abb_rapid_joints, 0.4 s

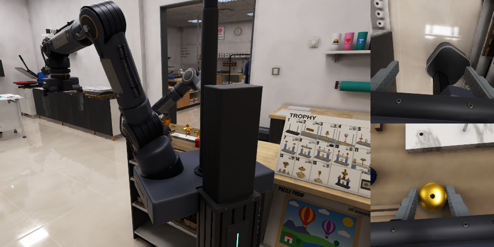R joints -18 72 10 73 -74 67 128, 592 -74 890, 30 -50 -81, -86 -52 0, 47. L joints 10 -11 -17 100 -21 81 4, 278 441 1183, 0 0 -100, 50 -86 0, 110. Torso joints 591. Base. Camera -664 378 1361, 88 -40 -27, -42 -91 0
T_ROB_R: MoveAbsJ [-17.8,72.1,9.6,72.5,-74.5,67.5,128.3], vmax, fine, tool0;
T_ROB_R: g_MoveTo 46.8;
T_ROB_L: MoveAbsJ [10.3,-10.7,-17.4,100.3,-21.1,80.6,4.2], vmax, fine, tool0;
T_ROB_L: g_MoveTo 110.0;
Set_torso [590.6];
Set_base [0.0,0.0,0.0];

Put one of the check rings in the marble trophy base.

T_ROB_R: MoveAbsJ [-18.6,67.9,10.3,73.6,-72.3,69.7,125.7], vmax, fine, tool0;
T_ROB_R: g_MoveTo 37.0;
Set_base [0.0,-0.1,0.0];
